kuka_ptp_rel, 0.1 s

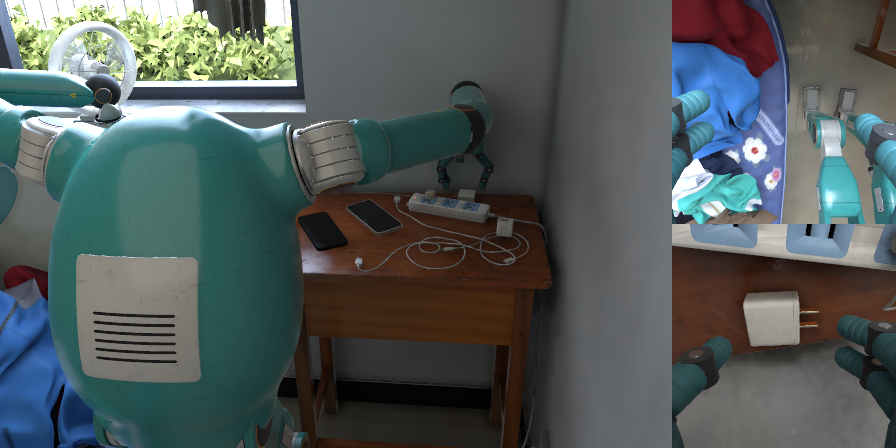R joints 80 64 -58 49 84 -75 -80, 635 -478 796, 14 -2 -99, 14 99 0, 69, tips 0 -44 145, 12 43 146, -12 42 146. L joints 96 93 -76 134 -85 78 -26, 369 276 892, 0 0 -100, 1 -100 0, 95, tips 0 57 146, 12 -56 146, -12 -56 146. Torso joints 421. Base. Camera -945 -409 1585, 86 14 -50, 13 -99 -5

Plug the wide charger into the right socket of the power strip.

R: PTP_REL {A1 -0.55, A2 -0.68, A3 0.07, A4 -1.00, A5 -0.13, A6 0.77, A7 -0.57}
R: GRIP(69.8)
L: GRIP(95.8)
